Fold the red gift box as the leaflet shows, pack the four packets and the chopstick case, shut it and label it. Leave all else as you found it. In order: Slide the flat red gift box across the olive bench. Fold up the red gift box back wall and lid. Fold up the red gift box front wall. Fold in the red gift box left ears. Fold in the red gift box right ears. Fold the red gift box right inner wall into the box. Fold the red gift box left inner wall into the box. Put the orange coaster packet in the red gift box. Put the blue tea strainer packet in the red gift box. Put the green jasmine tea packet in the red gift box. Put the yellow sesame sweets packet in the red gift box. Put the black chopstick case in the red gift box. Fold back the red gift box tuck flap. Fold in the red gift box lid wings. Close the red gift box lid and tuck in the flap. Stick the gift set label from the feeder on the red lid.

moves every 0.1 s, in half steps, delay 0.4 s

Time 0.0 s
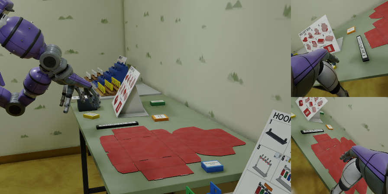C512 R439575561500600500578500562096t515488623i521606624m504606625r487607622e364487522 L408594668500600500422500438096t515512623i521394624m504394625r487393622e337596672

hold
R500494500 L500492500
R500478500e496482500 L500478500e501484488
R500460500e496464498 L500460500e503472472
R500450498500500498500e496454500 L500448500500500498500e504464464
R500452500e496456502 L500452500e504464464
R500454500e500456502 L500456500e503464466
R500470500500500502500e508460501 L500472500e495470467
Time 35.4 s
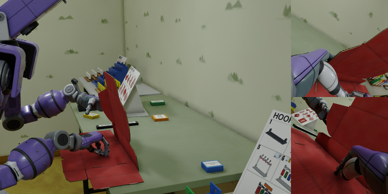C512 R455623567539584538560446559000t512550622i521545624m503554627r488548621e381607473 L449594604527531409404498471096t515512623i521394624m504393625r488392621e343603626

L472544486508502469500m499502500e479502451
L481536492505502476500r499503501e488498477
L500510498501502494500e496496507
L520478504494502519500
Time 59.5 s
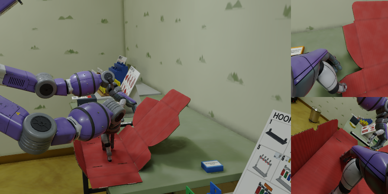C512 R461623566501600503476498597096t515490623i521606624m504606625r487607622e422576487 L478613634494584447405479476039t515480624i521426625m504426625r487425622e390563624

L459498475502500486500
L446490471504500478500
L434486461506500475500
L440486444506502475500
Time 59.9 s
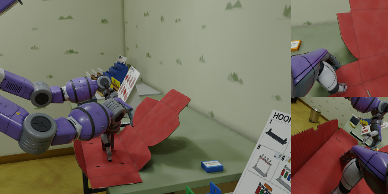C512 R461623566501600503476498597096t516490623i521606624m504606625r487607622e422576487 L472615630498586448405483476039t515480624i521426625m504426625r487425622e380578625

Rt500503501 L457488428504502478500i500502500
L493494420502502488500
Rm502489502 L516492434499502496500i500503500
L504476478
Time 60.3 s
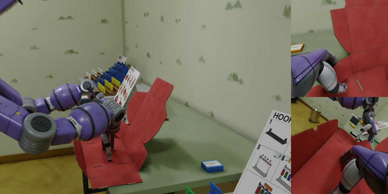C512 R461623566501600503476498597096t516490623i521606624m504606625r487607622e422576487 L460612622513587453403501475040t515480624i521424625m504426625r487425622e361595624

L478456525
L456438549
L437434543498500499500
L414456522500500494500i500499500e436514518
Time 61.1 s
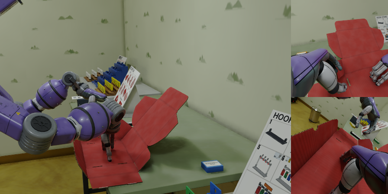C512 R461623566501600503476498597096t516491623i521606624m504606625r487607622e422576487 L445597618521586453404510475039t515480624i521427625m504426625r487425622e350599626

Rm501489502 L421534484503500490500e394514457
L461558490502500494500e427510459
L502572499e474510469
L537566509498500506500
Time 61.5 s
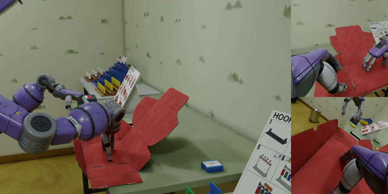C512 R461623566501600503476498597096t515491623i521606624m504606625r487607622e422576488 L422598615531584456405522476039t515480624i521426625m504426625r487425622e324605620

Rm502489502 L560546514497500510500
L578522513497500510500
L585504503500500508500
Rt501502500m502489502 L586496484502500501500
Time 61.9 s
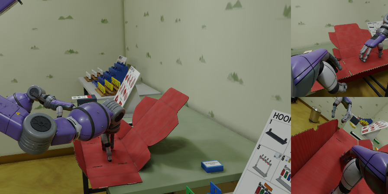C512 R461623566501600503476498597096t515491623i521606624m503606625r487607622e422576487 L420611614532584456406523476039t515480624i521426625m504426625r487425622e316607614

L578496463506498495500
Rt501502501 L560494439512496502500e560506462
L539492433515496507500t501498500e550506461
Rm502489503 L519494460511498505500e528502477
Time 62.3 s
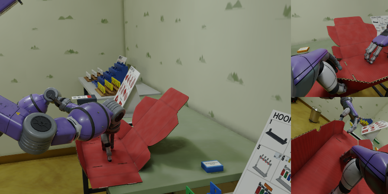C512 R461623566501600503476498597096t515491623i521606624m504606625r487607622e422576487 L437613615528585455405519476041t515482624i521426625m504426625r487425622e334606617

L499498502502500501500t501498501
L488502546491502495500t501498501
Rt501501499 L479506577488502492500
Rm502489502 L463504587495504496500t501500500
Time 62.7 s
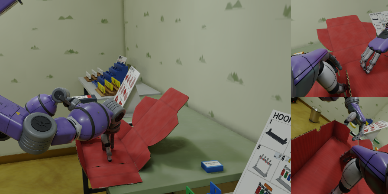C512 R461623566501600502475498597096t515491623i521606624m504606625r487607622e422576488 L446612604526589463405518476040t514481624i521426625m504426625r487425622e344607611

Rt501501500 L450502581505506504500t500501499
L448504574514506510500
L459506559515506511500
L479504533510504507500t500501500
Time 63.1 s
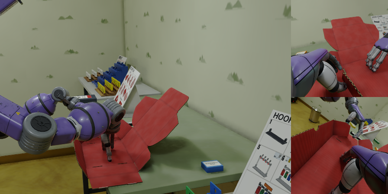C512 R461623566501600503476497597096t516491622i521606624m504607625r487607622e422576487 L441612617528586458405520477038t515479625i521426625m504426625r487425622e338605618

hold
hold
L502502499500500500500
hold
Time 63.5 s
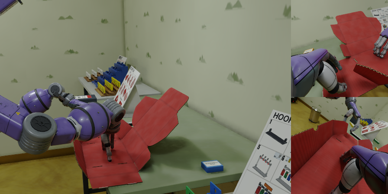C512 R461623566501600503476498597096t516491623i521606624m504606625r487607622e422576487 L432613630522591465403516483039t515480624i521426625m504426625r487425622e332602627

hold
hold
hold
hold
Rt501501500
hold
hold
Rm502490502
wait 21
Rt500501500
hold
hold
hold
hold
hold
hold
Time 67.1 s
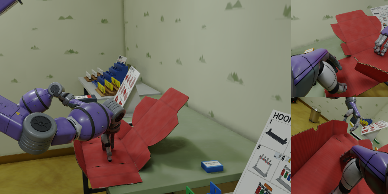C512 R461623566501600503476498597096t516491622i521606624m504607625r487607622e422576487 L432613629521591465403516483040t515481624i521426625m504426625r487425622e332602627

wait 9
Rt501501500
hold
hold
hold
hold
R502508499491504501500t500513503i500496501m501492500r500496500 L497468495506506500500t500504500i500496500m500496500r500496500
R510492503491510501500t500517503i500491501m500489500r500490500 L493434489515510498500t500510500i500490500m500490500r500490500e512486522
R515468498494518505500t499517502i500488501m499487500r500488500 L494412479521514498500t500515500i500485500m500486500r500486500e523478528
R511446493500526508500t499510500i500488500m499489500r500489500 L494412465523516499500t500517500i500483500m500483500r500483500
R506434487503532511500t500506499i500488500m500488500r500488500 L494436438523514499500t500518500i500483500m500483500r500483500
R505434485504532514500t500505500i500488500m500488500r500488500 L491470412520508502500t500517499i500484499m500483500r500484500
R507434485504532514500t500506500i500488500m500488500r500488500 L492494397518504503500m500488500r500491500
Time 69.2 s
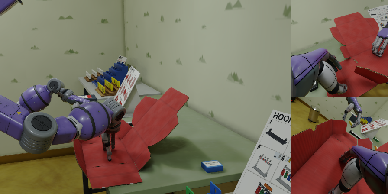C512 R462621566500600500481500598080t516503625i521599625m505598625r487600622e423575488 L431604628521593471402518489052t515487624i521420625m504419625r487419622e334599631

R509442484504534514500t500503500i500493500 L495506394518502503500i500495499r500494499
R515452479505534512500t501512498i500494499m500497499r500494500 L505510395518502503500
R520464477503534511500t500499500i500498500m500498500r500498500 L514512398515500505500
R525476474502534513500t500502500i500496500m500496500r500496500 L508522404511500505500t500501500r500499500
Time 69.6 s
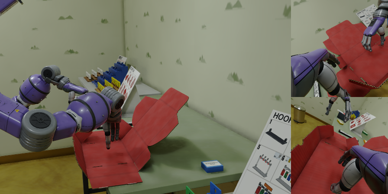C512 R464607564492600503503497600056t515512625i521583625m504583625r487585622e424571482 L429593614519597485402519500096t515509624i521397625m504397626r487397622e340597631

R527486473504532514500t500509499i500493500m500496500 L499532414505498504500
R532494470505534512500t500501500i500498500m500499500r500498500 L496542425503496505500
R533500468505534512500t500506500i500496500m500498500r500499500e495496475 L500550439500496506500
R538504465505534512500t499496500i500502500m500499500 L506562460500498506500
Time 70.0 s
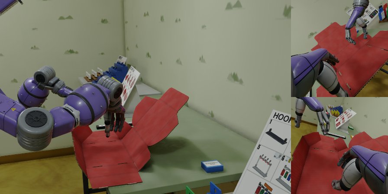C512 R467597560484598509529496596043t515519624i521576625m504578625r487578622e423569477 L431595592516599498401516502096t515512623i521395624m504394626r487394621e351600622

R538506465505532512500t500497500 L509568484
R536508463505534512500 L510574495499500504500
R534508464503534511500 L509570499499500504500
R536508465503534511500 L508558500
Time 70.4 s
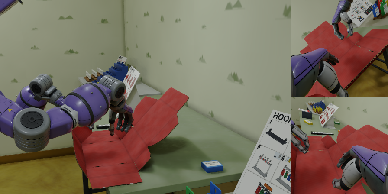C512 R473596553478596517552497585034t515523624i521571625m504574625r487575622e422568472 L430605577512599500401512500096t515512623i521395624m504394626r487393621e351604613

R538510465505534512500 L506544502
R537512467505532512500 L503532503500500500500
R537514467505534512500 L501528502
R538512465505534512500 L499524502
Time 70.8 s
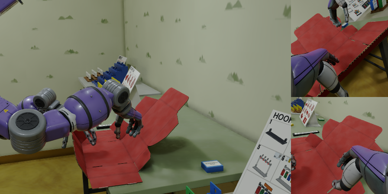C512 R481597546475593526572500569039t515520624i521574625m504574625r487575622e421569469 L432620576509600500400509500096t515512623i521395624m504394626r487393621e345606612

R538512465502534513500 Lm500500501
R542514465502534513500
R545518470503532511500
R550528482502522507500 Lm500500502
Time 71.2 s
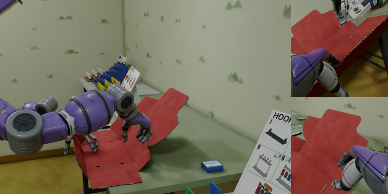C512 R489600539474590536587505549039t515520624i521574625m504574625r487575622e420569467 L433624576511599500401511500096t515512623i521395624m504393624r487393621e343607612

R554534495501512504500 L499518502
R535524502499506502500
R513510504 Lm500500502
R504502501501500498500
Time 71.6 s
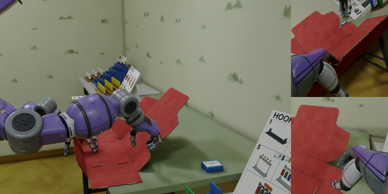C512 R498603532476586544595513528039t515520624i521574625m504574625r487575622e422568470 L433624576513599500401513500096t515512623i521395624m504394624r487393621e342607612

Lm500500502
hold
Lm500500502
hold
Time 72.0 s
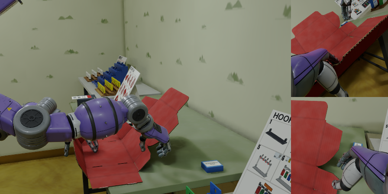C512 R503607532476586546596514524039t515520624i521574625m504574625r487575622e424568474 L433624576513599500401513500096t515512623i521395624m504394625r487393621e342607612

hold
R504504499
hold
R504502501
hold
Lm499499502
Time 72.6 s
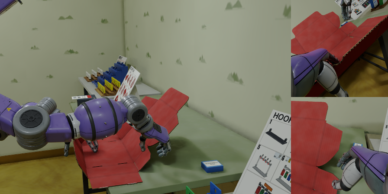C512 R503607532476586546596513524039t515520624i521574625m504574625r487575622e423568474 L433624576513599500401513500096t515512623i521395624m504394625r487393621e342607612

R499516504498500506500
R495542511495500517500
R477548514
R450532508501500498500e468534448
R427514499503500484500 Lm499499501
R415498497506500473500
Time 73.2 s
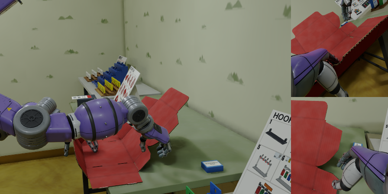C512 R503609532474585545596517524039t515520624i521574625m504574625r487575622e424568477 L433624576514599500401514500096t515512623i521395624m504394626r487393621e342607612

R414488509509500469500
R417486531510498474500 Lm500501501
R434488553508498481500 Lm500501500
R461494572503498489500
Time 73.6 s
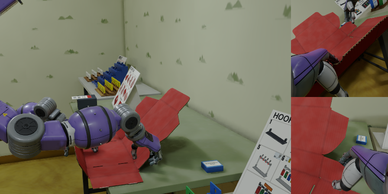C512 R492614534478586545596513524039t515520624i521575625m504574625r487575622e414575462 L433624576514599500401514500096t515512623i521395624m503392626r487393621e342607612

R485488562 Lm500502501
R497468510
R494448452501500502500 Lm500503502
R480432423
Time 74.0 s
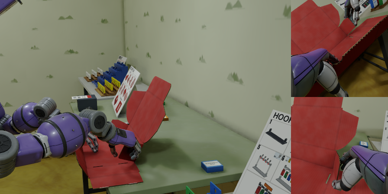C512 R476611541494587550597493524040t515520624i521575625m504574625r487575622e406581457 L433624576513599500401513500096t515512623i521395624m504392625r487393621e342607612

R459438423501500498500 Lm500503502
R433466438500500492500
R412496452504500487500e427456411 Lm500504502
R403510456506500481500e416444412
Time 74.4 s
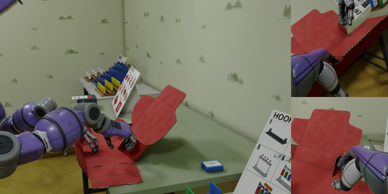C512 R474603540494586550597493524039t515520624i521574625m504574625r487575622e405576450 L433624576513599500401513500096t515512623i521395624m504392624r487393621e342607612

R407520457506498481500e421430424
R429542466503498489500e440448450 Lm500504503
R454564478502498494500 Lm500505503
R479574500
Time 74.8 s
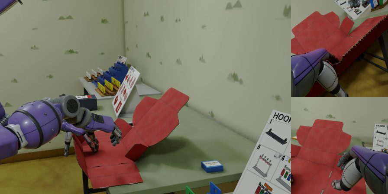C512 R461596528500586551596486523039t515520624i521574625m504574625r487575622e395569436 L433624576513599500401513500096t515512623i521395624m504392625r487393621e342607612

R505566518499500502500
R545540524498500508500 Lm500505502
R575516527497500511500
R583500538
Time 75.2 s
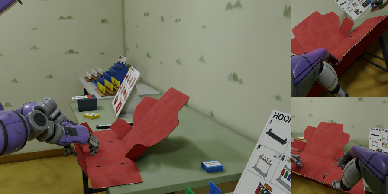C512 R446604521509584554594475523039t515520624i521574625m504574625r487575622e381560425 L433624576513599500401513500096t515512623i521395624m504393625r487393621e342607612

R568496552498500501500 Lm500506502
R544496574495500496500t500502500
R519494587490502497500t500503500
R486492588479504500500e540548581
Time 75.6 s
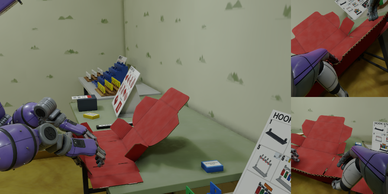C512 R455613527504585553595481524041t515518624i521574625m504574625r487575622e389573435 L433624576513599500401513500096t515512623i521395624m504393625r487393621e342607612

R456488575468506501500e537536578
R431490554465506498500e523530568
R432496532471506498500e512524550
R470500508490504499500t502500501 Lm500506502
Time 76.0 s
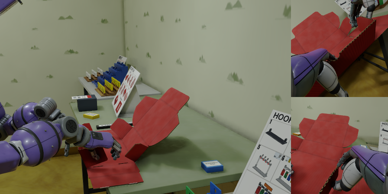C512 R462612542505588548595481524040t514519624i521574625m504574625r487575622e399583451 L433624576513599500401513500096t515512623i521395624m504393625r487393621e342607612

R521500487506500500500t502499501
R554498468518496503500 Lm500507502
R563496450524494503500t501498500
R552498426527496500500t500499500 Lm500507502
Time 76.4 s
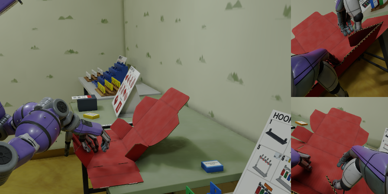C512 R451611551507595529596485524037t514521624i521574625m504574625r487575622e402588461 L433624576513599500401513500096t515512623i521395624m504393625r487393621e342607612

R532502409523496499500
R515506402513494500500t499500499e464430412 Lt501499500
R505508401500494500500
R495508406489492501500t499499500 Lm500508502
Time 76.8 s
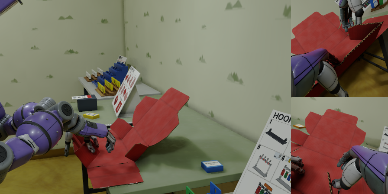C512 R460610544505591541595483525038t516520625i521574625m504574625r487575622e399582449 L433624576513599500401513500096t515513623i521395624m504393625r487393621e342607612

R489506426485494502500 Lt500501500
R492504458489496501500
R498502487496498501500
hold
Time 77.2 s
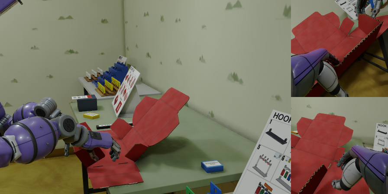C512 R462611523504588547594481527038t515520624i521574625m504574625r487575622e392566432 L433624576513599500401513500096t515511623i521395624m504393625r487393621e342607612

hold
R483512480499498489500t500502500r500498500 Lm500508502
R465520462498494479500t500506499i500498500m500499500
R460520461498492479500t500502500i500499500 Lt500499500m500508502
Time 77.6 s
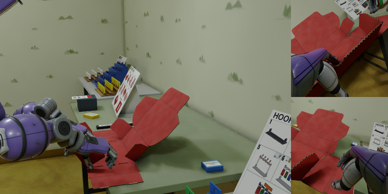C512 R461611515503591541594483531040t515519625i521574625m504574625r487575622e390561429 L433624576513599500401513500096t515513623i521395624m504393625r487393621e342607612

R466516469499492483500t500505499i500498500e468464476
R471516472500492485500t500498500i500500501e472474483
R471516470500494485500 Lt500501500m500509502
R468518469501492484500
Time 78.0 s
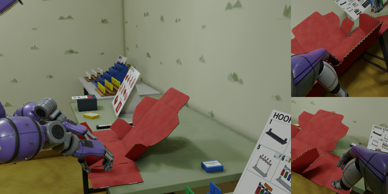C512 R457613511509591541591476533037t515521624i521573625m504573625r488574622e386558426 L434624576513599500401513500096t515513623i521395624m504393625r487393621e342607612

R464520466500492481500i500500499
R466522460498492479500 Lm500509503
R470530460499490475500
R479544464502488471500 Lt500499500
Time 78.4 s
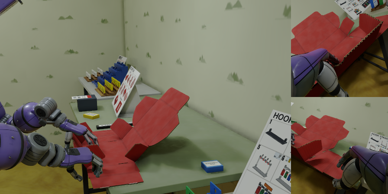C512 R450616504519589541585464538036t515522624i521573626m504573625r488573622e376553421 L434624576513599500401513500096t515512623i521395624m504393625r487393621e342607612

R490554478505486470500
R502558494505484470500
R511560503507484471500e473600567 Lm500510502
R519556508507484471500 Lt500501500
